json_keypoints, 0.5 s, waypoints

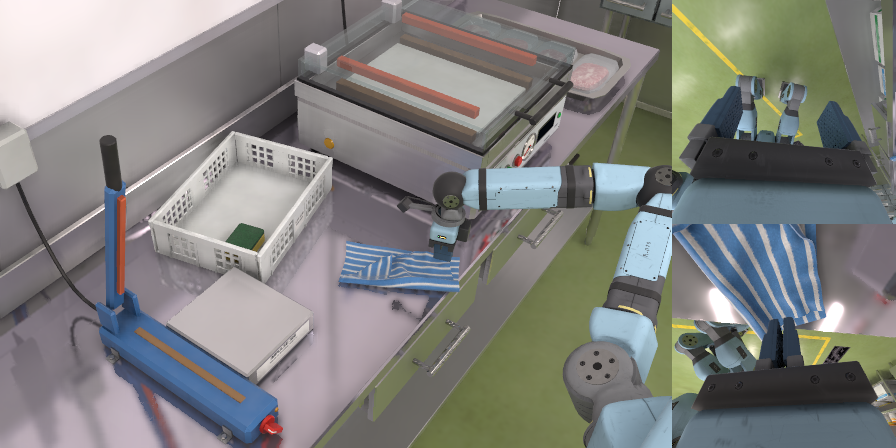R 191 -747 914, 0 0 -100, -47 -88 0, 4. L 575 -14 1031, 0 0 -100, 0 -100 0, 94. Camera 609 420 2071, -11 -74 -66, -99 15 1
{"right": {"points": [191.7, -747.7, 1034.2, 197.0, -736.4, 914.2, 185.6, -757.9, 914.1]}, "left": {"points": [575.3, -14.1, 1150.6, 575.3, -71.1, 1030.6, 575.3, 42.9, 1030.6]}}

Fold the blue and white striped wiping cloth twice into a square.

{"right": {"points": [199.5, -748.8, 1038.8, 204.2, -736.5, 918.7, 194.6, -761.9, 918.8]}, "left": {"points": [575.1, -14.2, 1150.3, 575.2, -71.1, 1030.3, 575.1, 42.9, 1030.4]}}
